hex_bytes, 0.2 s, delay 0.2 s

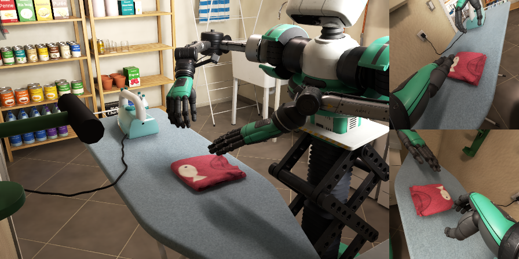R -22 393 1020, 17 98 -14, -35 -7 -93, 52, tips 15 13 125, 21 81 125, 4 81 125, -12 81 122, -28 83 110. L 137 421 808, -7 98 16, 96 11 -26, 30, tips 56 -104 74, 27 -144 97, 4 -153 102, -18 -145 97, -40 -124 84. Base. Camera 1388, -1 38 92, 100 2 0

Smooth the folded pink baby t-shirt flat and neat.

8008008008008008007348008008008008008008008008008008008008008008007CC7957BF7E581C7B6B1F80080080080080080080080080080080080080080E807800800800
